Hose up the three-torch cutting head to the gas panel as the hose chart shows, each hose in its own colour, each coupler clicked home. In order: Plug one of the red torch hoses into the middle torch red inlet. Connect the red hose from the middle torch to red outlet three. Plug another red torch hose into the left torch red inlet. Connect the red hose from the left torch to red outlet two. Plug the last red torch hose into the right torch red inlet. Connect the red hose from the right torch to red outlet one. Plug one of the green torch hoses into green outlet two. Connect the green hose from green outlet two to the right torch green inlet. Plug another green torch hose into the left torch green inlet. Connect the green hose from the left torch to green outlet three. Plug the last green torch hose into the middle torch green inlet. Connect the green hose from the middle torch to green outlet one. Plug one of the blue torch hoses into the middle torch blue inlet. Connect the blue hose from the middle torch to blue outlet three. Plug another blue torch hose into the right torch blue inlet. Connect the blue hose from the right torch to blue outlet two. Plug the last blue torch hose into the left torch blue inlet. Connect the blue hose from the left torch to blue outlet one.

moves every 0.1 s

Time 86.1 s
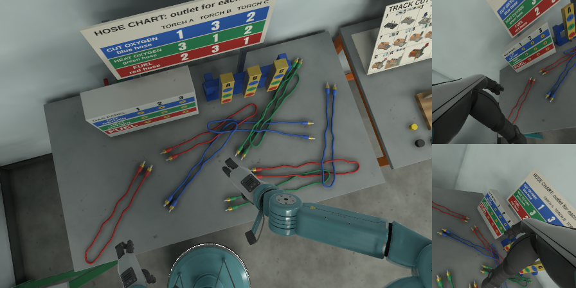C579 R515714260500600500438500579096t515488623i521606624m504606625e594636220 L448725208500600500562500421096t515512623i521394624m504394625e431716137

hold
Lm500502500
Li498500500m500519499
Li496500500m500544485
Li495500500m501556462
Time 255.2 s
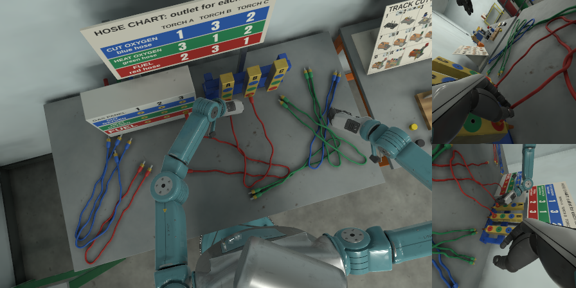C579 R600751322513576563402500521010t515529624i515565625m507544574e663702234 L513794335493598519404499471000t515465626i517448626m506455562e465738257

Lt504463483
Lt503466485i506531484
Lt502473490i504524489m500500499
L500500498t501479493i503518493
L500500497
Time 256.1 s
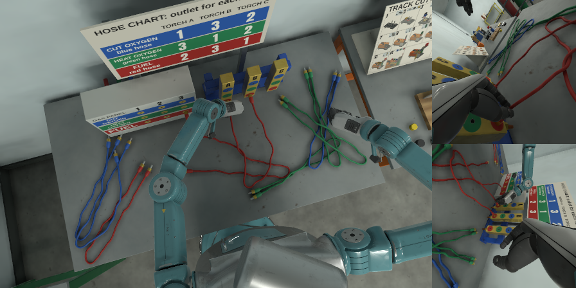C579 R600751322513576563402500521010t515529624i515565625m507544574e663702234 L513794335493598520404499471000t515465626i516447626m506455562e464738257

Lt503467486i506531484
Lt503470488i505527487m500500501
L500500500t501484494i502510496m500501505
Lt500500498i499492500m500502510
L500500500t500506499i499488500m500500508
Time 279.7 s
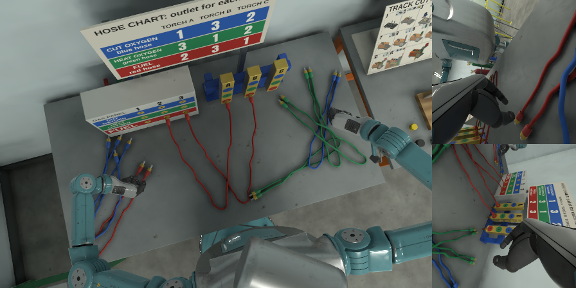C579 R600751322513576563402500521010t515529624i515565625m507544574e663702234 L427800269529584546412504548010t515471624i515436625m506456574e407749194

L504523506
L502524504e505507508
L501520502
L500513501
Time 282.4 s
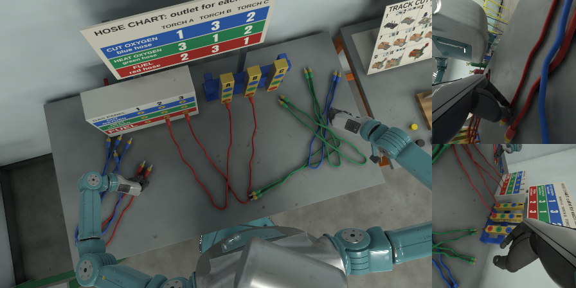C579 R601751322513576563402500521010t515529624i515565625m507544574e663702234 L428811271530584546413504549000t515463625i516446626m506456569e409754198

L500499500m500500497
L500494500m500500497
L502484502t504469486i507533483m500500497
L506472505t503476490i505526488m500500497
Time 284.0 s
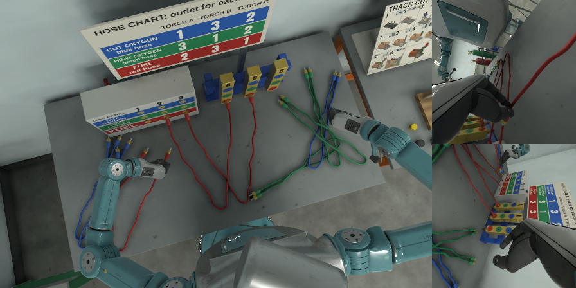C579 R600751322513576563402500521010t515529624i515565625m507544574e663702234 L451795285522585548407503537000t516464625i518447626m506455562e411754205

hold
hold
B500499500
B500498500
B500498500
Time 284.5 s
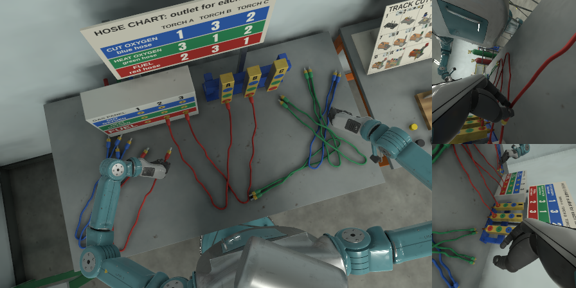C579 R601751322513576563402500521010t515529624i515565625m507544574e663702234 L451795285522585548407503537000t516464625i518447626m506455562e411754205

L500500500 B500498500
B500497500
B500497500
B500496500
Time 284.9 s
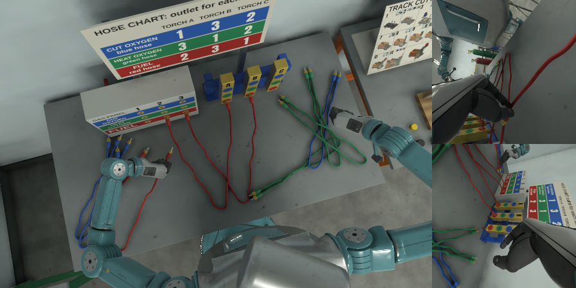C579 R602751323513576563402500521010t515529624i515565625m507544574e664702235 L452795286522585548407503537000t516464625i518447626m506455562e413754205

B500496500
B500496500
B500496500
B500495500
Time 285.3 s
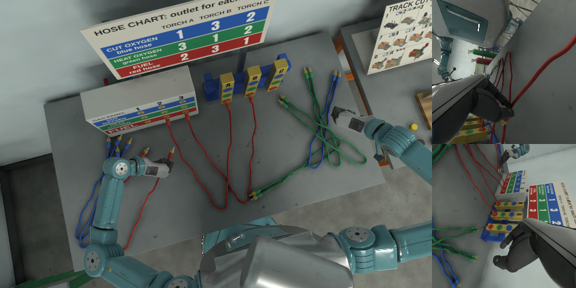C579 R604751323513576563402500521010t515529624i515565625m507544574e666702235 L454795286522585548407503537000t516464625i518447626m506455562e414754205

B500495500
B500495500
B500495501
B500495501
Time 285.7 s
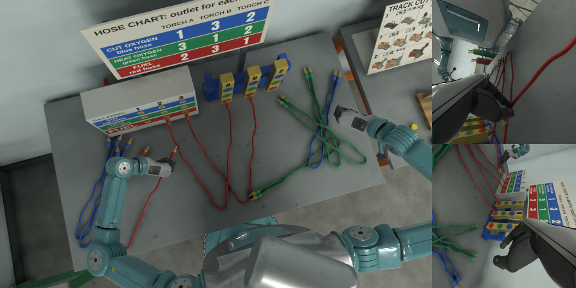C579 R606751324513576563402500521010t515529624i515565625m507544574e668702236 L456795287522585548407503537000t516464625i518447626m506455562e416754206

B499495500
B499495500
B500495500
B500495500
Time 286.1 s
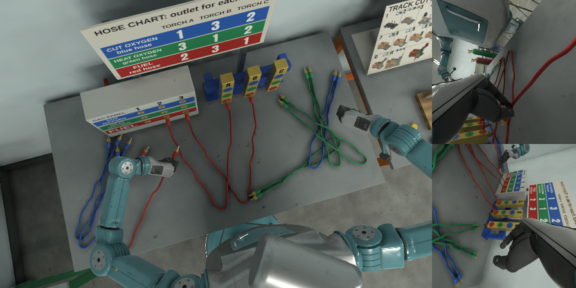C579 R608751324513576563402500521010t515529624i515565625m507544574e670702236 L458794287522585549407503537000t516464625i518447626m506455562e419754206

B500494500
B500495500
B500495500
B500495500
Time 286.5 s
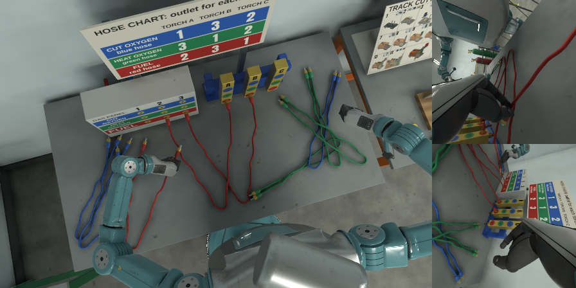C579 R610751325513576563402500521010t515529624i515565625m507544574e672702237 L461795288522585548407503537000t516464625i518447626m506455562e421754207

B500496500
B500496500
B500496500
B500496500
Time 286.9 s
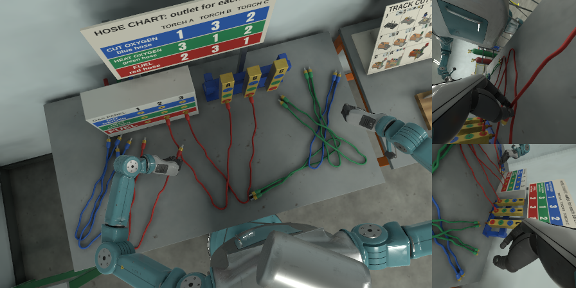C579 R612751325513576563402500521010t515529624i515565625m507544574e674702237 L462795288522585548407503537000t516464625i518447626m506455562e423754207

B500497500
B500498500
B500498500
B500498500
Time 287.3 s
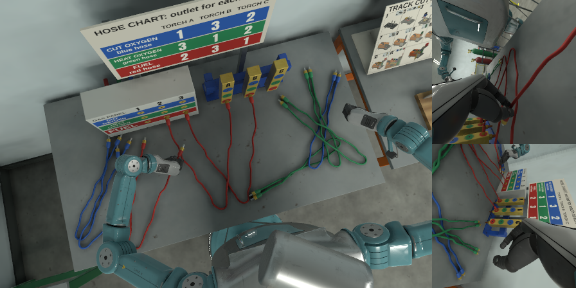C579 R613751326513576563402500521010t515529624i515565625m507544574e675702238 L463795288522585548407503537000t516464625i518447626m506455562e424754208

hold
B500499500
hold
B500497500
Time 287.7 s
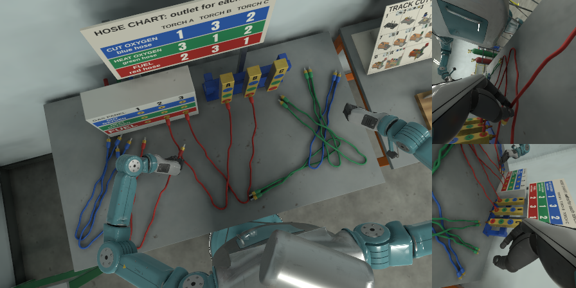C579 R613751326513576563402500521010t515529624i515565625m507544574e676702238 L464795289522585548407503537000t516464625i518447626m506455562e424754208

B500488501
B499473501
B499459501
B499452501
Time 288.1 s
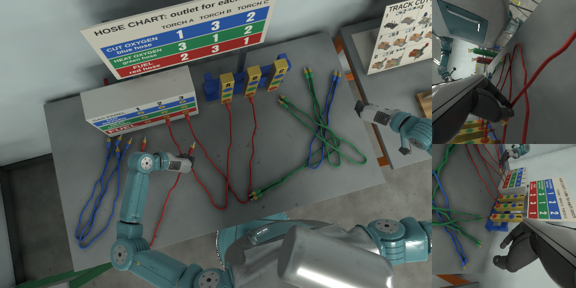C579 R623751328513576563402500520010t515529624i515565625m507544574e686702241 L473795291522585549407503537000t516464625i518447626m506455562e434754210

B499454501
B499464501
B500480500
hold
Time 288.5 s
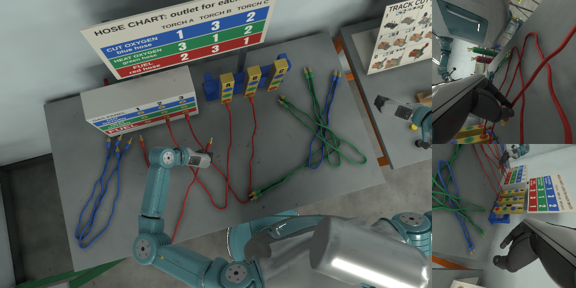C579 R640752333513577563402500520010t515529624i515565625m507544574e701702245 L490794295522585549407503537000t516464625i518447626m506455562e450754214

hold
hold
hold
hold
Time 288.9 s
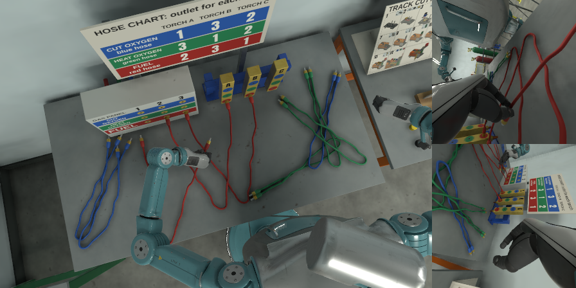C579 R638751333513576563402500520010t515529624i515565625m507544574e701702245 L489794295522585549407503537000t516464625i518447626m506455562e449754214

hold
hold
hold
hold
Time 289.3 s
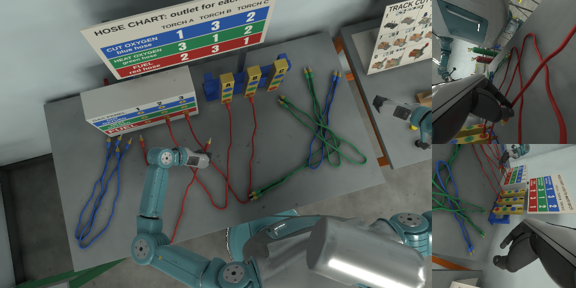C579 R638751333513576563402500520010t515529624i515565625m507544574e701702245 L488795295522585549407503537000t516464625i518447626m506455562e449754214

L522498511500495500500
L543496521500490501500
L554495525499488501500t501480493i502521492
L555495525499487501500t501477491i502524489
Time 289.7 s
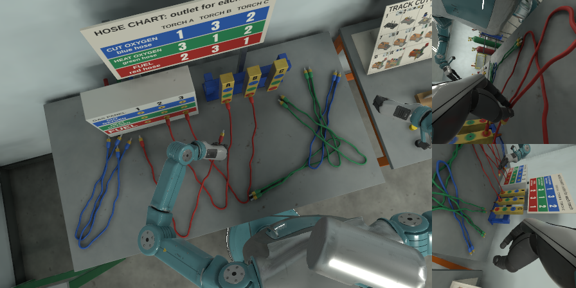C579 R638751333513576563402500520010t515529624i515565625m507544574e701702245 L505793303514586550403502524000t515464625i516447626m506455562e453757220

L554497524500487500500t502474490i504526488
L554497524500488500500t504471488i506529486
L555497524500488500500t504469486i506532483
L556496524500487501500t504466484i507535481
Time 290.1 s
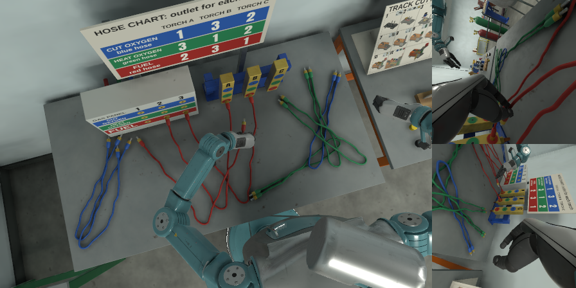C579 R638751333513576563402500520010t515529624i515565625m507544574e701702245 L528792313504586551400502506000t514464625i516446626m506455562e464761232

L555497523500487501500
L554498524500487500500
L553498525500488500500
L551498526499488501500
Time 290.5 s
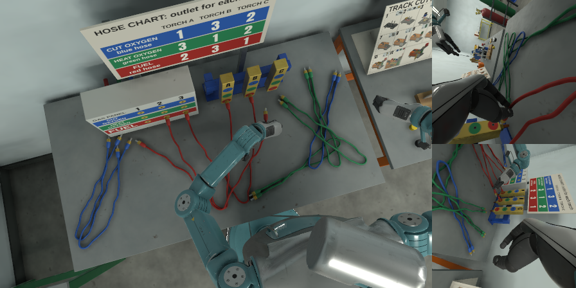C579 R638751333513576563402500520010t515529624i515565625m507544574e701702245 L550791324494586550401501488000t514463625i516446626m506455562e480764245

L543499529499488501500
L533501532500488500500
L518504532500491500500
L506506528500495500500
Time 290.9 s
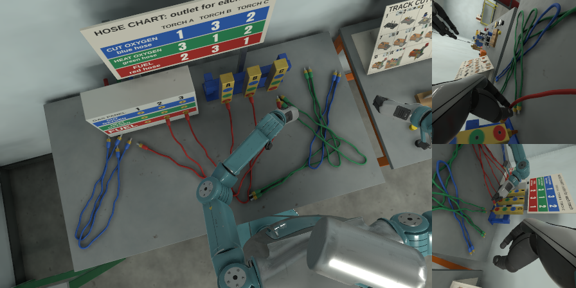C579 R638751333513576563402500520010t515529624i515565625m507544574e701702245 L562792337487587548404500473000t514463625i516446626m506455562e498761255

L498506521
L496505513501499500500
L497503506
Lt504469486i506532483
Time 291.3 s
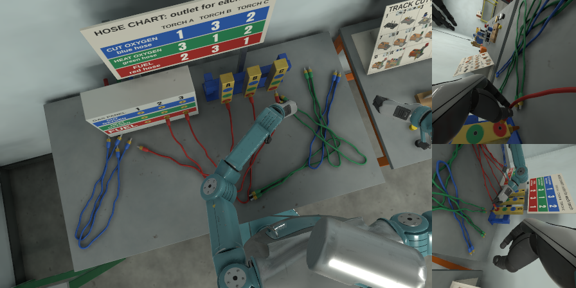C579 R638751333513576563402500520010t515529624i515565625m507544574e701702245 L561794342486586548404500472000t514463625i516446626m506455562e501759257

Lt503477491i504525489
Lt502483494i503519492
hold
hold
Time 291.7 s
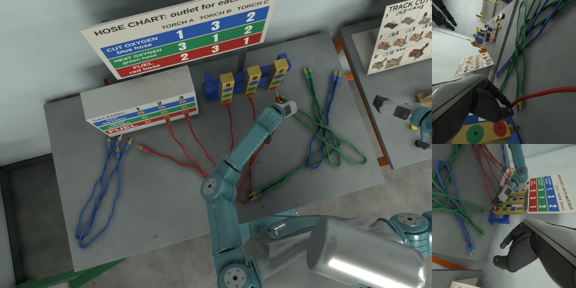C579 R638751333513576563402500520010t515529624i515565625m507544574e701702245 L561794342486586548404500472000t516463625i519445627m506455562e501759257

Lt501483494i501520492
hold
hold
hold
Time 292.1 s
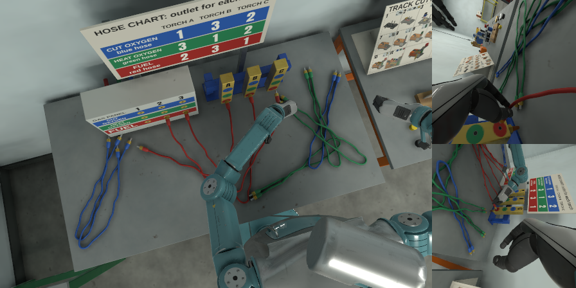C579 R638751333513576563402500520010t515529624i515565625m507544574e701702245 L561794342486586548404500472000t514463625i516445626m506455562e501759257

hold
hold
L497500500
L494501501
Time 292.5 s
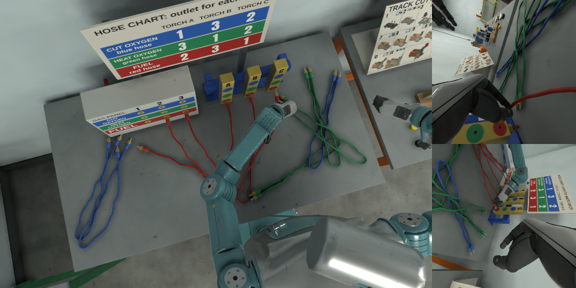C579 R638751333513576563402500520010t515529624i515565625m507544574e701702245 L560794342486586548404500472000t514463625i516445626m506455562e501759257

L493501502
L495500503
L498500504
L499500505
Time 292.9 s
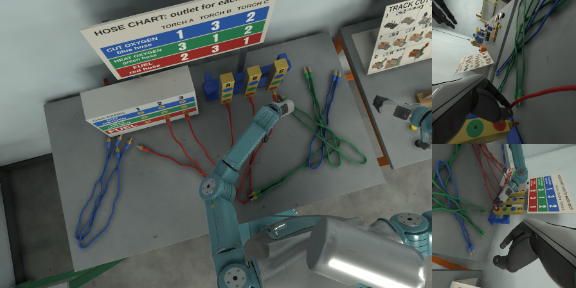C579 R638751333513576563402500520010t515529624i515565625m507544574e701702245 L558794343486586548404500472000t514463625i516445626m506455562e500758257

L499500505
L498499505
hold
hold
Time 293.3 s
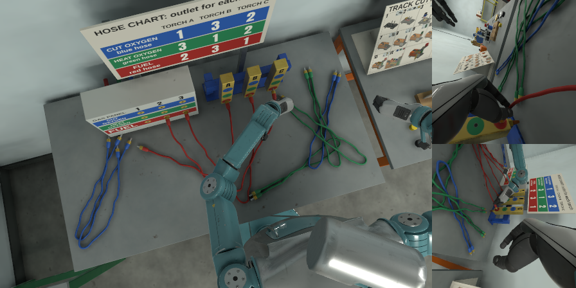C579 R638751333513576563402500520010t515529624i515565625m507544574e701702245 L558794344486586548404500472000t514463625i516445626m506455562e501758258

Lt503481493i504522491
Lt503483494i504520492
Lt503481493i504522491
Lt503478492i504525490
L501500502500497500500t503483494i504520492
L505500504499491500500
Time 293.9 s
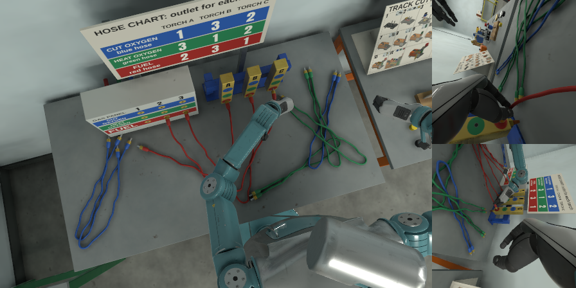C579 R638751333513576563402500520010t515529624i515565625m507544574e701702245 L558794344486586548404500472000t514464625i517447626m506455562e501758258

L506500506499489500500t502480493i503519492e508494505
L503500509500492500500t503476491i504522490e504490507
L498500511t504473489i505525488e502489507
L496500512t504471488i506530485e502489506
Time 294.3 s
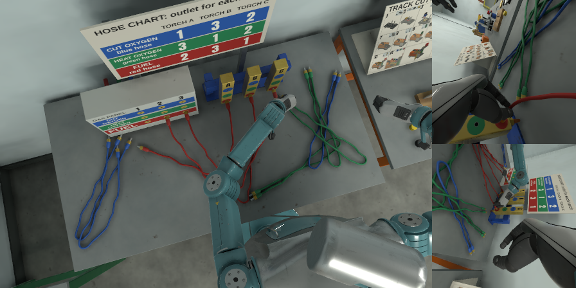C579 R638751332513576563402500520010t515529624i515565625m507544574e701702245 L559794347480587545408500461000t514464625i517446626m506455562e504755260

L495499512t504469486i506532483e502489506
L494499511t505466484i507535481e501491505
L496500506e498495502
L498500498
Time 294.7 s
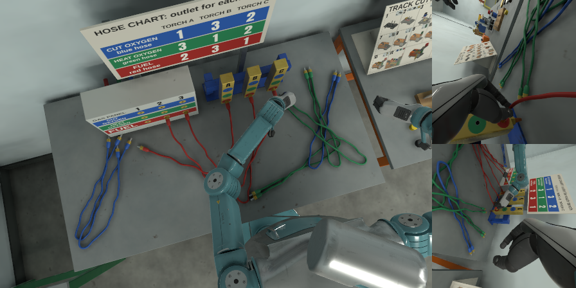C579 R638751332513576563402500520010t515529624i515565625m507544574e701702245 L559794348481587545408500461000t514464625i517447626m506455562e504752262

L499500493
hold
Lt505467485i507533482
L500500498
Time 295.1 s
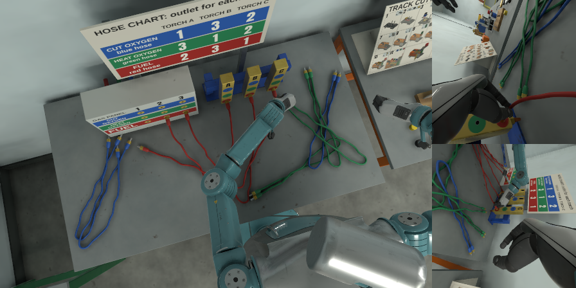C579 R638751333513577563402500520010t515529624i515565625m507544574e701702245 L559793347480587546408500460000t514464625i516447626m506455562e502753261

Lt505466484i507535481
Li507535481
L500500499t504473488i505528486m500500502
L500501500t503489495i502509495m500501507
Lt501504499i499493499m500500508
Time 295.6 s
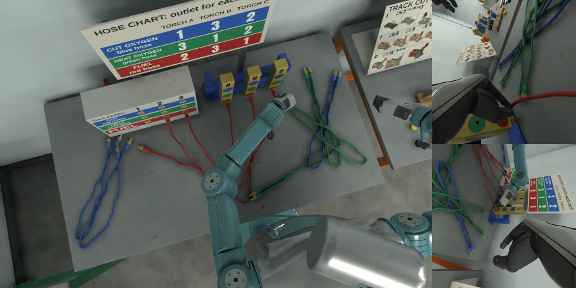C579 R638751333513576563402500520010t515529624i515565625m507544574e701702245 L558794347480587546408500460000t514463625i517445626m506455564e502753261

L501500499t501508500i498489499m500501510
Lt501510501i498490499m500501504
Lt501507501m500501504
Lt500502500i500498500
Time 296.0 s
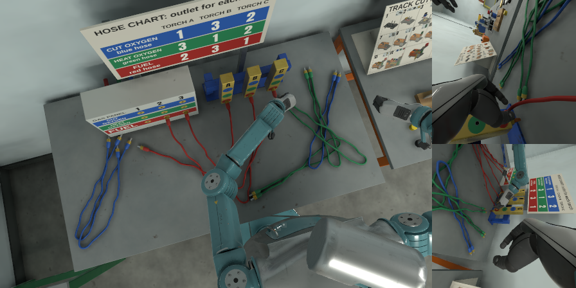C579 R638751333513576563402500520010t515529624i515565625m507544574e701702245 L559794347480587546408500460011t515471625i515435625m506457573e502753261

hold
Lt500499500i500501500
L500498499
L501492496
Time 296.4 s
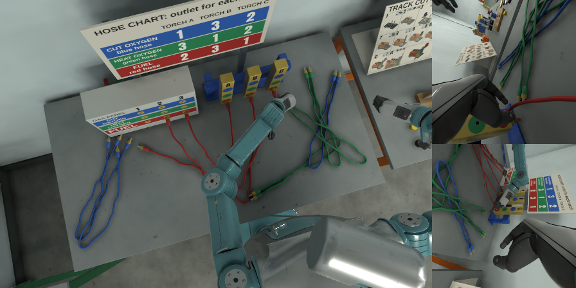C579 R638751333513576563402500520010t515529624i515565625m507544574e701702245 L559793347480587546408500460010t515471624i515435625m506457574e502753261

L498486490
L487480482501498500500
L470481475501495500500
L452489472502492501500
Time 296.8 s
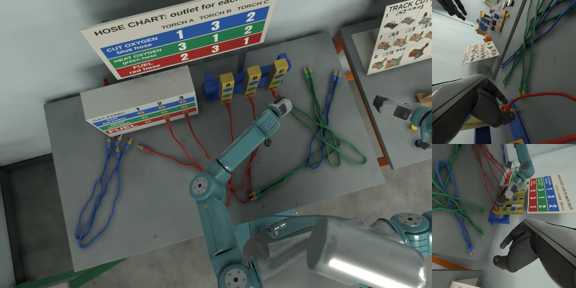C579 R638751333513576563402500520010t515529624i515565625m507544574e701702245 L551786339478586546410501456010t515471625i515435625m506457574e492754258

L441498473503489502500
L437501475503488501500
L436501476503488501500
L435501477503488502500
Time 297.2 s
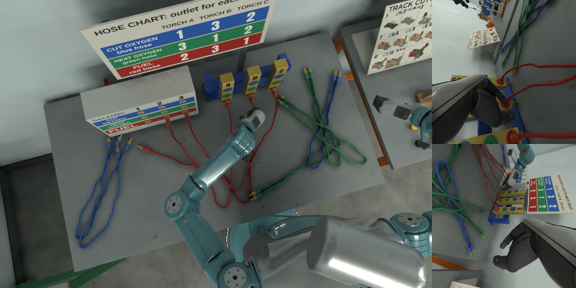C579 R638751333513576563402500520010t515529624i515565625m507544574e701702245 L527785329470583546417502444010t515471625i515435625m506457574e472758244

L435502478503488503500
L435503478503488503500e463495461
L437505478503488502500e466492459
L439506478503488502500
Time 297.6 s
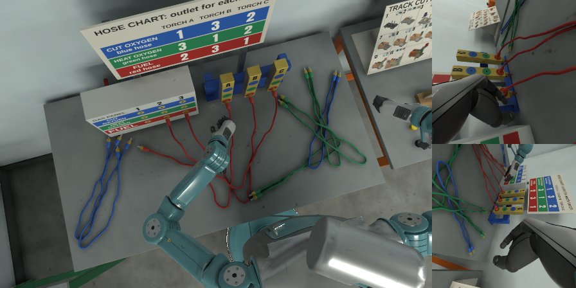C579 R638751333513576563402500520010t515529624i515565625m507544574e701702245 L497787318459580544430503429010t515471625i515435625m506457574e457757227

L440506478502488503500
L439506478502488503500
L438506479503488503500
L436506478503488503500
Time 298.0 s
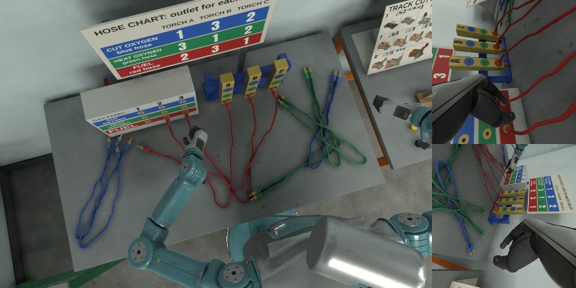C579 R638751333513576563402500520010t515529624i515565625m507544574e701702245 L470789309448576539443503418010t515471625i515435625m506457574e448752210

L435506477502488503500
L435507477502488503500
L440510479502488503500
L454515485502488503500
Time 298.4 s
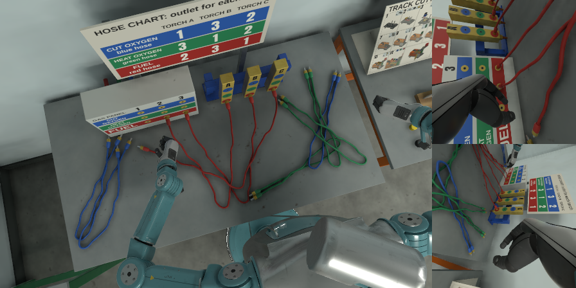C579 R638751333513576563402500520010t515529624i515565625m507544574e701702245 L447792300440573532456504410010t515471625i515435625m506457574e442744196

L471519491502489503500
L487518496501492503500
L497513498501496502500
hold
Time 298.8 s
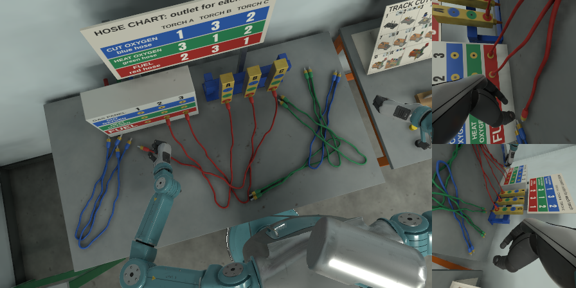C579 R638751333513576563402500520010t515529624i515565625m507544574e701702245 L439799297435571527467505406010t515471625i515435625m506457574e444748194

hold
hold
L497509502
L494519503
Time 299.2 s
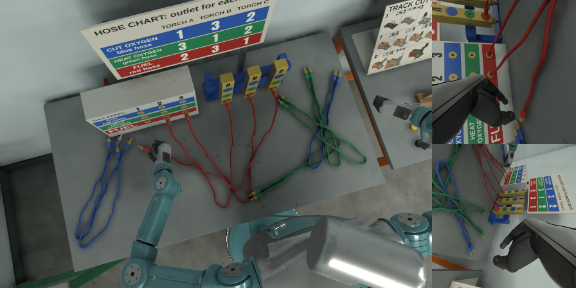C579 R638751333513576563402500520010t515529624i515565625m507544574e701702245 L438801298434570527467505406010t515471625i515435625m506457574e444749194

L494526502
L496527501
L498521500
L498513500
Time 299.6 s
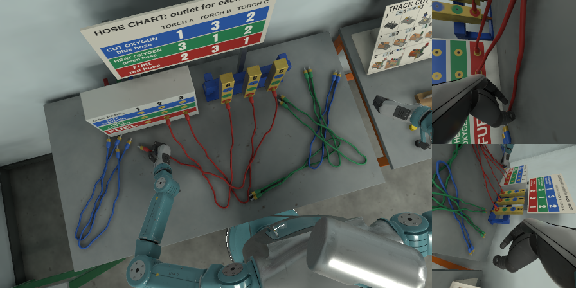C579 R638751333513576563402500520010t515529624i515565625m507544574e701702245 L436811298434570527467505406010t515471625i515435625m506457574e447754195

L499506500
hold
L500502500
Lt502497500i500502500
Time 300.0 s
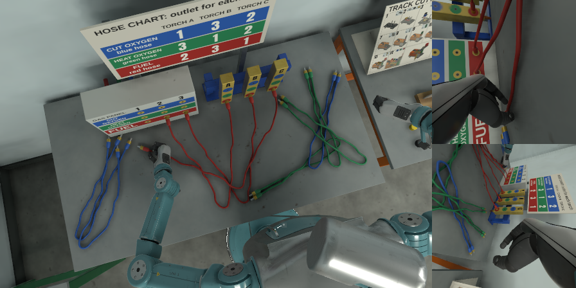C579 R638751333513576563402500520010t515529624i515565625m507544574e701702245 L436811298434570527466505406010t513471624i515435625m506457574e447755196

Lt502495500i500504500
hold
Lt502494500i500504500
Lt502494500i500504500
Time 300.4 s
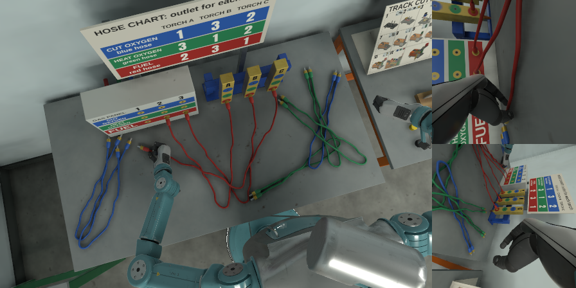C579 R638751333513576563402500520010t515529624i515565625m507544574e701702245 L436812298434570527467504406005t513467625i515439625m506457574e447755196

Lt502494500i500504500
Lt502494500i501505500
Lt502494500i501505500
Lt502494500i501505500
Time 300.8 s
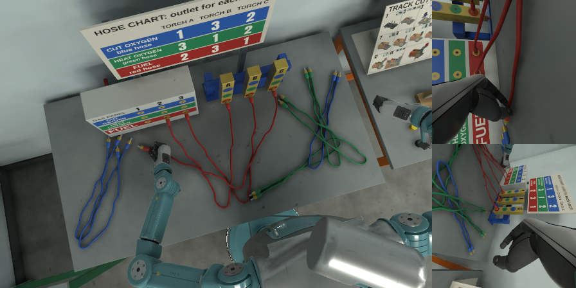C579 R638751333513576563402500520010t515529624i515565625m507544574e701702245 L436811299434570527466505406000t514462625i516442626m506457574e447755196

Lt502492499i501506499
Li501507499
Lt502485495i502514495m500500499
Lt504474489i505525489m500500497
